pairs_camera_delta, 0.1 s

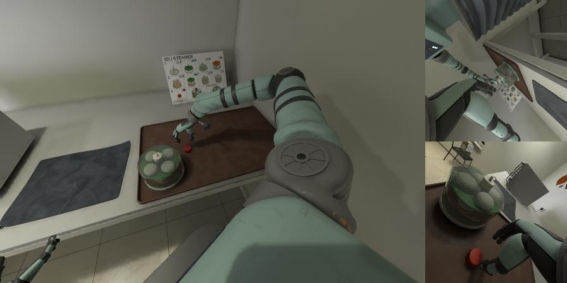R -128 -7 661, 0 69 73, -99 11 -11, 46, tips 13 10 104, 18 69 105, 3 69 105. L -422 252 323, -35 -53 78, -94 26 -24, 81, tips 13 10 103, 18 -89 104, 3 -90 105. Base. Head -44 47. Camera 1550, 0 -68 -73

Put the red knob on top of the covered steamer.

R: position x=+1 y=+14 z=+13 rotation rx=+0.2 ry=-3.2 rz=-3.5 grip=+1 thumb thumb_x=+0 thumb_y=+0 thumb_z=+0 index index_x=+0 index_y=+0 index_z=+0 middle middle_x=+0 middle_y=+0 middle_z=+0 | L: position x=-1 y=+0 z=+0 rotation rx=+0.1 ry=+0.0 rz=+0.0 thumb thumb_x=+0 thumb_y=+0 thumb_z=+0 index index_x=+0 index_y=+0 index_z=+0 middle middle_x=+0 middle_y=+0 middle_z=+0 | base forward=+0 left=+0 turn_left=+0.0
